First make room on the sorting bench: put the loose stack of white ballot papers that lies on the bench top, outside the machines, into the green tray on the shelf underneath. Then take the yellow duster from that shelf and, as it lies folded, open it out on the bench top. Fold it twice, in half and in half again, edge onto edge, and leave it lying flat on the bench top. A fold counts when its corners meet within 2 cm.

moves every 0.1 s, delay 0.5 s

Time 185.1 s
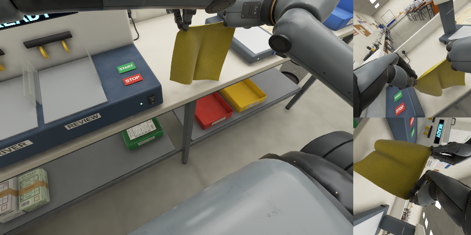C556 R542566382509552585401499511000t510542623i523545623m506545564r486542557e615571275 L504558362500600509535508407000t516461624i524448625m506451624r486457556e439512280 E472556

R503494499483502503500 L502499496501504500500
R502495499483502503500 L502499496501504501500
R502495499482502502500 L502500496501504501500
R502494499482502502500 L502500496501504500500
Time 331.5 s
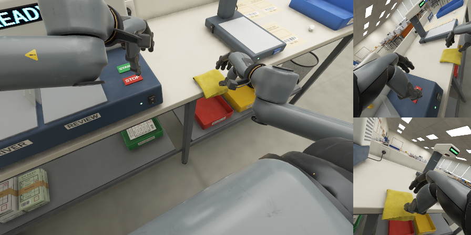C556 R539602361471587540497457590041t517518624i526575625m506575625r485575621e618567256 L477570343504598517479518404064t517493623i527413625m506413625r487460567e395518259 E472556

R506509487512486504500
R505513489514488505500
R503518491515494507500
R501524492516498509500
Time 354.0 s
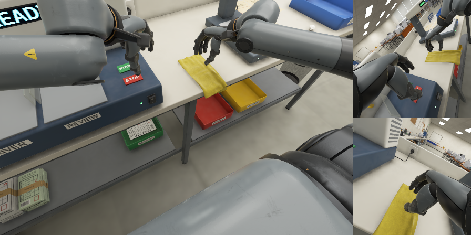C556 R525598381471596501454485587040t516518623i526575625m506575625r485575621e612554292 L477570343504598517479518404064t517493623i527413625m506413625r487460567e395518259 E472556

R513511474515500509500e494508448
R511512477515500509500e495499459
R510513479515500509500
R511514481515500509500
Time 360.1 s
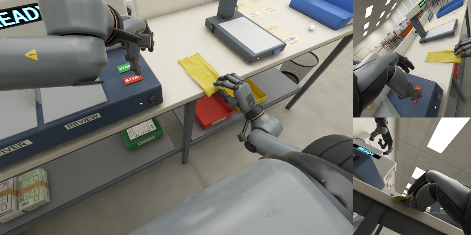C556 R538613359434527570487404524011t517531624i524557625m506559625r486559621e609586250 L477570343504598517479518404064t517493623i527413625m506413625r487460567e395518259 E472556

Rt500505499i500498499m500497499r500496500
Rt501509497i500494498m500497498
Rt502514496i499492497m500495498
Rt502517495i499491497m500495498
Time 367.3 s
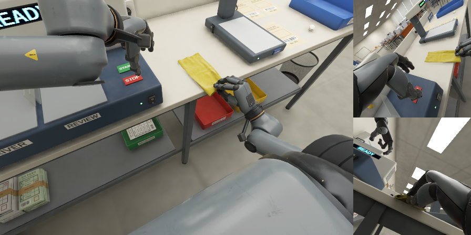C556 R538613359434528570487404526000t515536625i524550625m506550625r487548621e609586250 L477570343504598517479518404064t517493623i527413625m506413625r487460567e395518259 E472556

R494486511484500491500
R494486511484500491500
R494487512484500491500e496511520
R493488514484500491500e499505529
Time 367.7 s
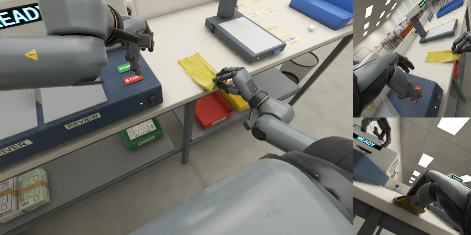C556 R536607361439552560475416548000t515536625i524550625m506550625r487548621e612581247 L477570343504598517479518404064t517493623i527413625m506413625r487460567e395518259 E472556

R492489515484500491500e504494538
R493491516484500491500
R492492517483500491500
R491493518483500491500
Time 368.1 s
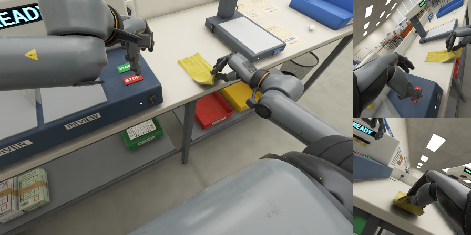C556 R534602366447572544465434566000t515536625i524550625m506550625r487548621e611583249 L477570343504598517479518404064t517493623i527413625m506413625r487460567e395518259 E472556

R491494518484500490500
R491495518484500490500
R490496518484500491500
R490498519484500491500
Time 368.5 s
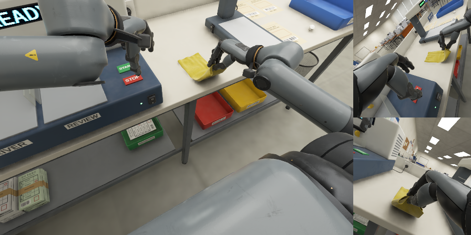C556 R531598372457587524458457580000t515536625i524550625m506550625r487548621e612581265 L477570343504598517479518404064t517493623i527413625m506413625r487460567e395518259 E472556

R491500520485501491500
R492502521485501491500e475491540
R491504521485500492500e469508540
R489506521485500492500
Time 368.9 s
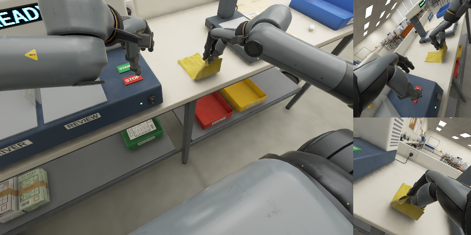C556 R527596379470595501454484587000t515536625i524550625m506550625r487548621e612567286 L477570343504598517479518404064t517493623i527413625m506413625r487460567e395518259 E472556

R488509520485500491500
R487511520485499491500
R488512520485500491500
R489512518486500492500
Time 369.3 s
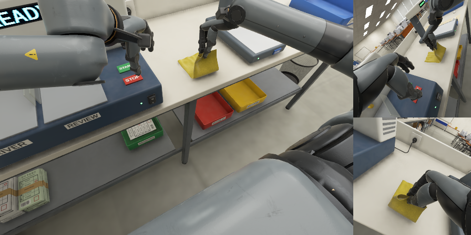C556 R524597387482596478454512588000t515536625i524550625m506550625r487548621e604556305 L477570343504598517479518404064t517493623i527413625m506413625r487460567e395518259 E472556

R493507511491500495500
hold
R500499500
hold
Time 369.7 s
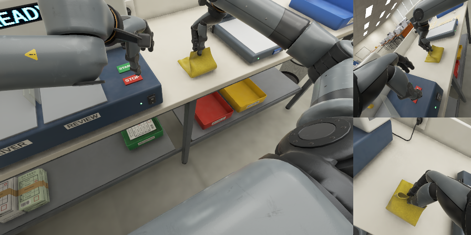C556 R520601395494589455457539582000t515536625i524550625m506550625r487548621e587562321 L477570343504598517479518404064t517493623i527413625m506413625r487460567e395518259 E472556

R500500500
hold
hold
R498502504498499498500
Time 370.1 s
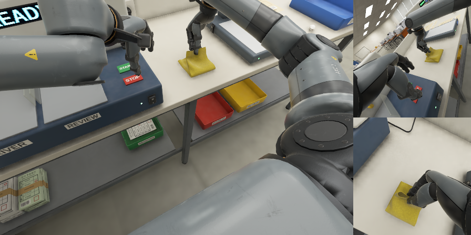C556 R518604398499583445460551576000t515536625i524550625m506550625r487548621e573563329 L477570343504598517479518404064t517493623i527413625m506413625r487460567e395518258 E472556

R496503508496498495500
R493505508495498494500
R494506507496498494500
R496507505496498494500
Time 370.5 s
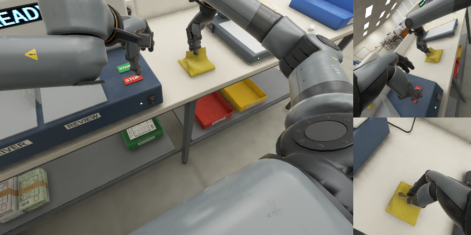C556 R518604398499584445460550577000t515536625i524550625m506550625r487548621e574563329 L477570343504598517479518404064t517493623i527413625m506413625r487460567e395518259 E472556

R497507503497498495500
R497509503497498495500
R498509503497497495500
R499505502498498496500
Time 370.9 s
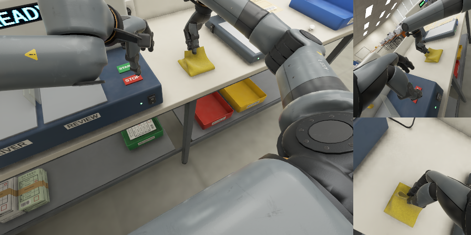C556 R516605401506580440462557573000t515536625i524550625m506550625r487548621e566562332 L477570343504598517479518404064t517493623i527413625m506413625r487460567e395518258 E472556

hold
hold
hold
R500500500
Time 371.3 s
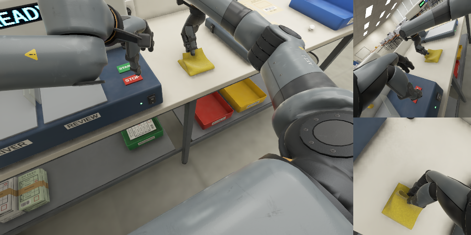C556 R515609402514575436464564568000t515536625i524550625m506550625r487548621e555561335 L477570343504598517479518404064t517493623i527413625m506413625r487460567e395518259 E472556

hold
R498496501501500501500
R498492503503500502500
R498491504503500502500
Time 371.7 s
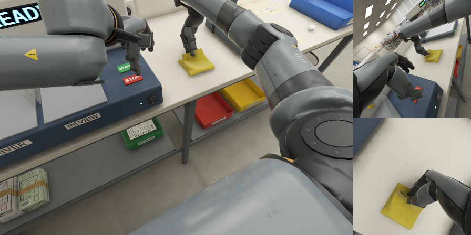C556 R515610403516574435465566567000t515536625i524550625m506550625r487548621e551560336 L477570343504598517479518404064t517493623i527413625m506413625r487460567e395518259 E472556

R498494504503500501500
R497499503501500500500
R498505502498499498500
R498508502497499498500
R498507503498499498500
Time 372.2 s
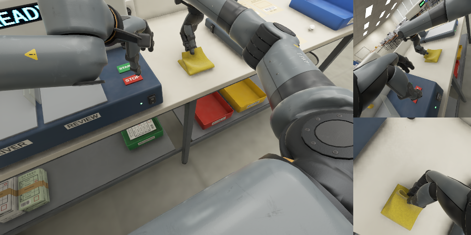C556 R515608404515576437464563569000t515536625i524550625m506550625r487548621e552560335 L477570343504598517479518404064t517493623i527413625m506413625r487460567e395518259 E472556

R499504501499500498500
R499501500
hold
hold
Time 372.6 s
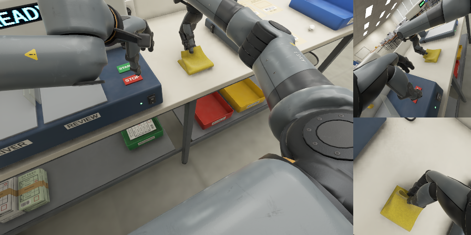C556 R514608405516576437464564568000t515536625i524550625m506550625r487548621e550559336 L477570343504598517479518404064t517493623i527413625m506413625r487460567e395518259 E472556

R499499502501500501500t503516495
R498498503503500502500t502510497i500498499m500500499r500504500
R498497504504500502500t502499499i501509501m500510500r499513501
R498497505504500502500t502491499i501514500m500511498r499516500
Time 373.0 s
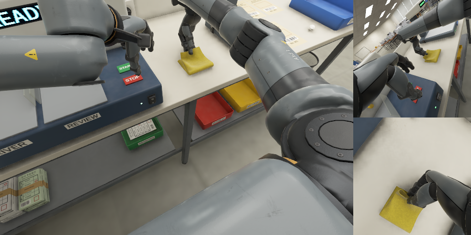C556 R513610405518575436465566567000t515536625i524550625m506550625r487548621e544558336 L477570343504598517479518404064t517493623i527413625m506413625r487460567e395518259 E472556

R496497507505500503500t502490499i502518501m500515500
R495497508507500504500i501515499m500510500r499509499
R495495509508500505500t500497500i501507499
R497493508509500505500i500501499
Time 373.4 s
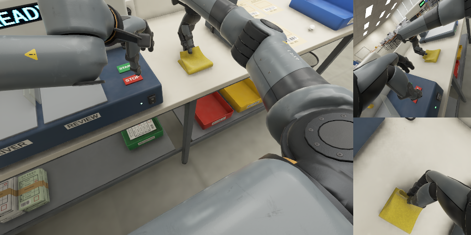C556 R513609406517577438464563569000t515536625i524550625m506551625r487550621e545558336 L477570343504598517479518404064t517493623i527413625m506413625r487460567e395518259 E472556

R501486506512500506500
R504479504514500508500
R506475502515500509500e543500489
R506477501515500508500
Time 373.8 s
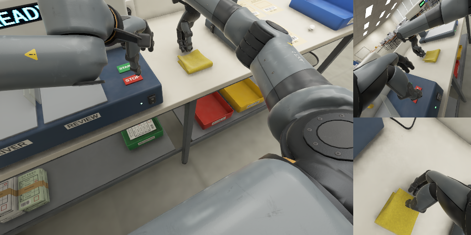C556 R511608410513583445461555574024t517527624i525568625m506567625r486566621e548559336 L477570343504598517479518404064t517493623i527413625m506413625r487460567e395518259 E472556

R504485501509500505500
hold
hold
hold
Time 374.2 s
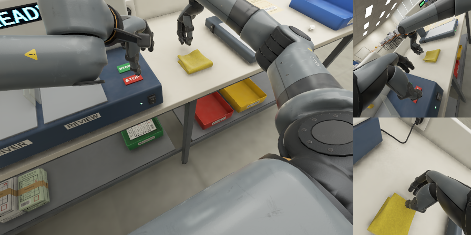C556 R511601413504592462457536583024t517527624i525567625m506567625r486568621e560561334 L477570343504598517479518404064t517493623i527413625m506413625r487460567e395518259 E472556

hold
hold
hold
R500500499
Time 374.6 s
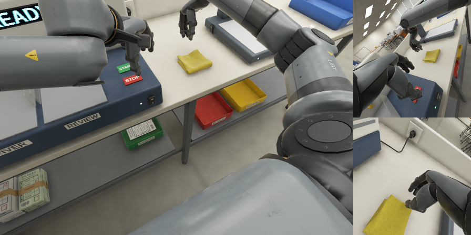C556 R512597414499596472455524586024t517527624i525567625m506567625r486568621e570561331 L477570343504598517479518404064t517493623i527413625m506413625r487460567e395518259 E472556

hold
hold
hold
R497510496497500497500
R493520492494499493500
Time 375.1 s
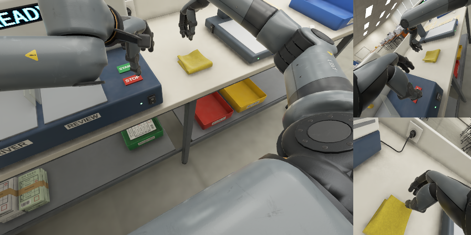C556 R512597414499596472455525586024t517527624i525567625m506567625r486568621e570561331 L477570343504598517479518404064t517493623i527413625m506413625r487460567e395518259 E472556

R492524491494499492500
R493522492495499494500
R497518493497499496500
R501513494
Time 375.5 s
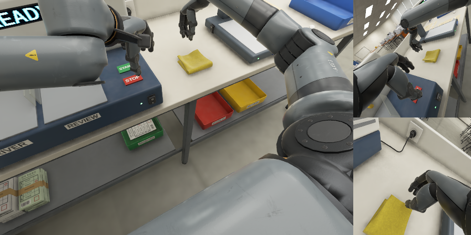C556 R512597414499596472455525586024t517527624i525567625m506567625r486568621e570561331 L477570343504598517479518404064t517493623i527413625m506413625r487460567e395518259 E472556

R503510494499500500500
R503506494
R504503494
R504501493
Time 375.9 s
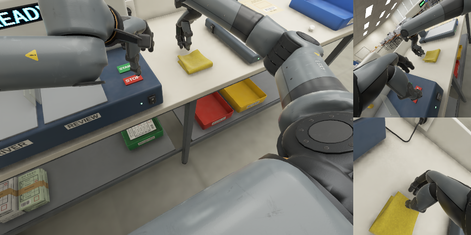C556 R510607410509593463457537582024t517527624i525567625m506567625r486568621e565563332 L477570343504598517479518404064t517493623i527413625m506413625r487460567e395518259 E472556

R504499493
R503500493
R504500493
R504500493
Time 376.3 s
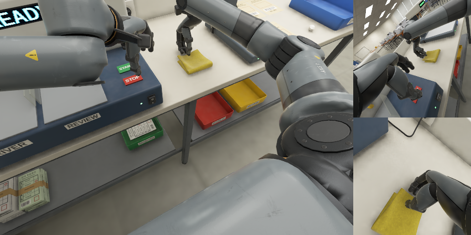C556 R511611407510592462457538582024t517527624i525567625m506567625r486568621e567565331 L477570343504598517479518404064t517493623i527413625m506413625r487460567e395518259 E472556

hold
hold
hold
hold
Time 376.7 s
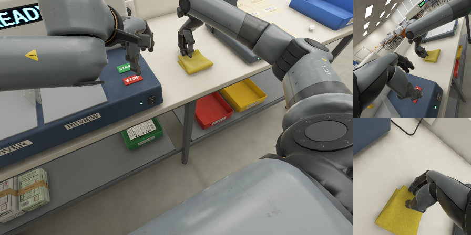C556 R512611404510592463457538582024t517527624i525567625m506567625r486568621e571565329 L477570343504598517479518404064t517493623i527413625m506413625r487460567e395518259 E472556

hold
hold
R500500500
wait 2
R500499498
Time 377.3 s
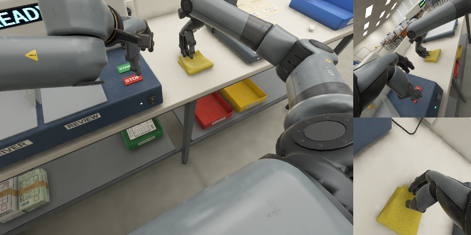C556 R513611403510592463457538582024t517527624i525567625m506567625r486568621e573565329 L477570343504598517479518404064t517493623i527413625m506413625r487460567e395518259 E472556

R500499496
R501499496
R501499496
R500499496
R500499496
R500500497
hold
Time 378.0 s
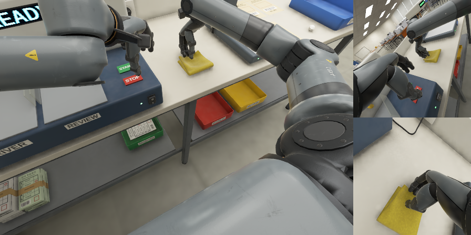C556 R513611402510592463457538582024t517527624i525567625m506567625r486568621e573565328 L477570343504598517479518404064t517493623i527413625m506413625r487460567e395518259 E472556

hold
hold
R500490500
R500481501
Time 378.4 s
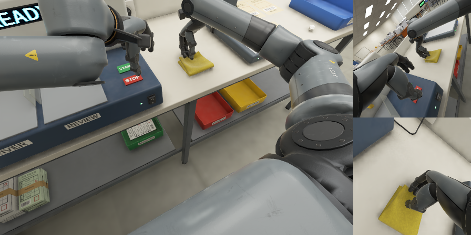C556 R513610400510592463457538582024t517527624i525567625m506567625r486568621e575565328 L477570343504598517479518404064t517493623i527413625m506413625r487460567e395518259 E472556

R502480500502497501500
R505484498505494503500
R508489496507490505500e521493490
R511493495509487506500
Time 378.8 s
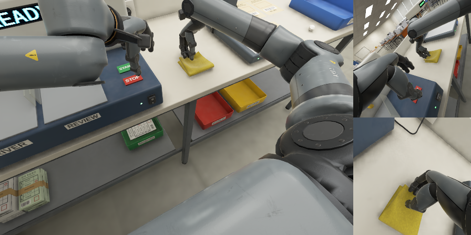C556 R513610400510592462457538582024t517527624i525567625m506567625r486568621e575565327 L477570343504598517479518404064t517493623i527413625m506413625r487460567e395518259 E472556

R512495495510485506500
R512495495510485506500
R513495495510485507500
R513496494510485507500
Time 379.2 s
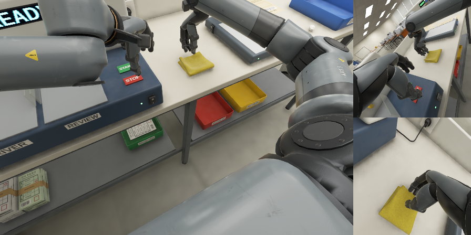C556 R515602400509594468451532581024t517527624i525567625m506567625r486568621e578563327 L477570343504598517479518404064t517493623i527413625m506413625r487460567e395518259 E472556

R513497494510486507500
R513498495509486507500
R514499496507485507500
R514500496505484507500
